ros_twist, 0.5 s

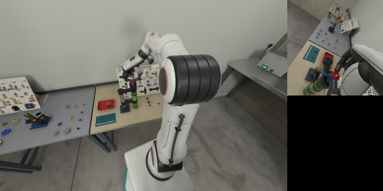R 552 -12 1075, 1 -1 -100, 36 93 0, 12, tips 25 43 154, 25 88 157, 9 64 89, -15 61 79, -31 60 72. Base. Head -23 48. Camera 14 125 1521, 62 -26 -74, -39 -92 0

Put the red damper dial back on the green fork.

twist: {linear: {x: 0.000, y: 0.000, z: -0.002}, angular: {x: 0.00, y: 0.00, z: 0.00}}
gripper: {position: 0.016}
thumb: {thumb_x: -0.002, thumb_y: -0.019, thumb_z: 0.004}
index: {index_x: -0.003, index_y: 0.018, index_z: 0.005}
middle: {middle_x: 0.000, middle_y: 0.000, middle_z: 0.000}
ring: {ring_x: 0.000, ring_y: 0.000, ring_z: 0.000}
little: {little_x: 0.000, little_y: 0.000, little_z: 0.000}
cmd_vel: {linear: {x: 0.000, y: 0.000}, angular: {z: 0.000}}
head: {pan: 0.00, tilt: 0.00}
